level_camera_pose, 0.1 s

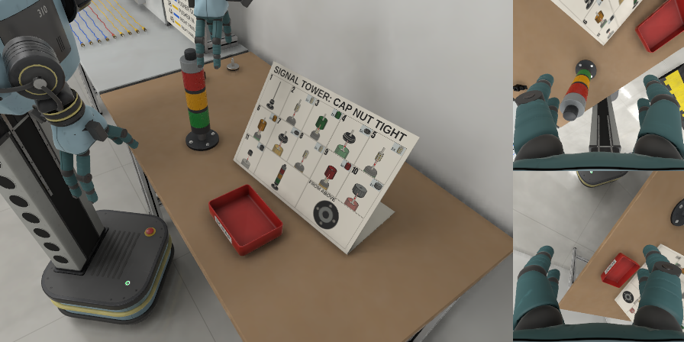R -285 448 477, 10 98 15, 37 -18 91, 112, tips 19 -66 131, 19 66 131, -19 66 131, -19 -66 131. L -96 359 780, 0 100 0, -14 0 -99, 112, tips 19 66 131, 19 -66 131, -19 -66 131, -19 66 131. Base. Camera 691, 0 70 72, 100 0 0
R429612369510598515537482591112t500500500i500500500m500500500r500500500 L476590445500600500486500401112t500500500i500500500m500500500r500500500 B500500500

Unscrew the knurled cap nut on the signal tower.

R437619370526591532559459569112
